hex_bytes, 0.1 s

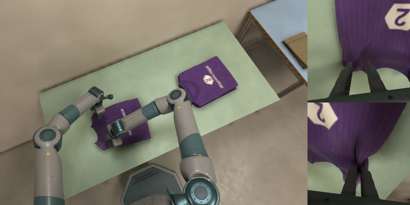R -321 1167 143, -43 88 -19, 41 0 -91, 10. L -404 1169 326, -23 96 -19, 52 -4 -85, 32. Base. Camera 1234, -3 94 33, 100 3 0

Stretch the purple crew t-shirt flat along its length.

800800800800800800F4E7B380E7D47A0868791BF8800800800
